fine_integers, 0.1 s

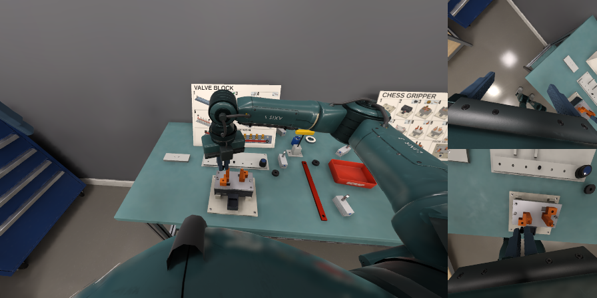R 405 -65 1019, 0 0 -100, 7 -100 0, 8. L 403 401 1209, 24 8 -97, 34 -94 0, 110. Base. Head -10 45. Camera 109 -14 1396, 70 -12 -71, -17 -98 0
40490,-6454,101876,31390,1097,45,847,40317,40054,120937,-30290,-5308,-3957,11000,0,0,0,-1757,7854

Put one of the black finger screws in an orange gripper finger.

39509,-6278,100376,31361,1465,-12,17,40331,40006,120954,-30285,-5306,-3962,11000,-1,0,0,-1749,7852
